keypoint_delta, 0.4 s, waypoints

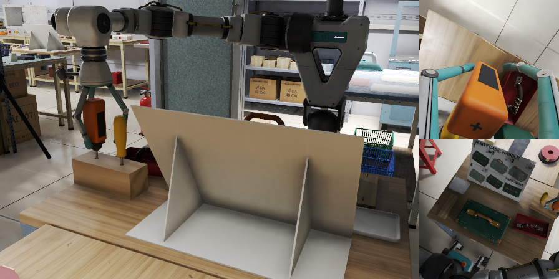R -278 325 940, 0 100 0, 46 1 89, 65, tips 0 -40 200, 33 19 199, -33 19 199. Camera 1222, 0 32 95, 100 -1 0

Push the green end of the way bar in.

R495493490502501504497500496t500505500i500500500m501500500
